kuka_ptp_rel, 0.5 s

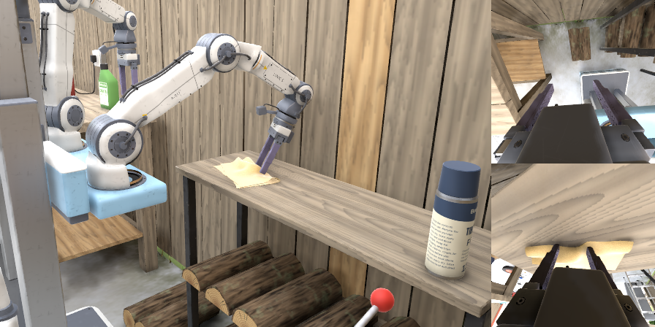R joints 6 50 71 10 83 20, 725 -195 16, -38 21 -90, -49 -87 0, 54. L joints 28 1 109 0 70 -28, 570 339 184, 0 0 -100, 0 -100 0, 80. Torso joints 537. Camera -115 -1121 421, 61 73 -30, 77 -64 1

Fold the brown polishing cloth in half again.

R: PTP_REL {A1 -0.06, A2 -3.44, A3 -2.90, A4 -0.05, A5 6.23, A6 1.13}
R: GRIP(54.8)
